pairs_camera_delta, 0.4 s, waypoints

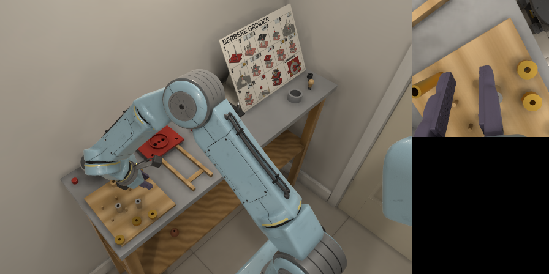R -171 141 965, 45 43 78, 41 68 -61, 27. Base. Camera 1705, 0 -67 -74

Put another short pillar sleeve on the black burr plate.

position x=-31 y=+43 z=-5 rotation rx=-2.2 ry=-6.0 rz=-0.2 | base forward=+0 left=+0 turn_left=+0.0
